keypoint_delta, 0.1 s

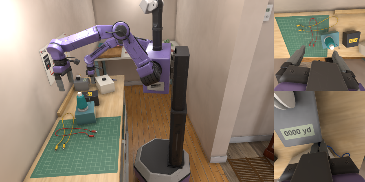R -425 723 1458, 0 100 1, -5 -1 100, 10. L -420 462 912, 0 100 0, 18 0 98, 94. Base. Camera 770, -3 50 87, 100 5 0

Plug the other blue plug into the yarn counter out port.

R502499498500501509501501489 L501500499500499500500500500 B500500500
